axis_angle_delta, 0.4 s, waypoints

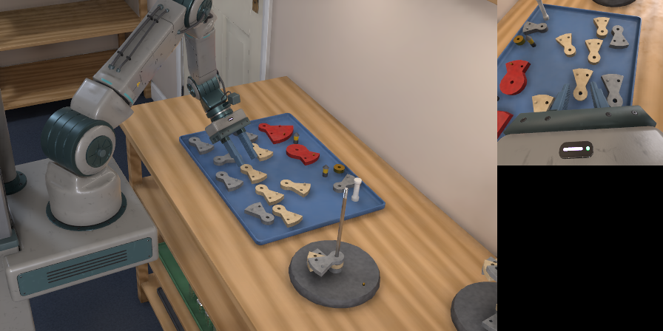R 519 159 47, 24 -67 -70, -94 -35 0, 39. Base. Camera -186 -1152 1024, 40 73 -56, 89 -46 3

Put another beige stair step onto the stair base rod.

position: 0.1 0.0 -2.3; rotation: 0.15 -0.09 0.98 0.5
base: 0.0 0.0 0.0
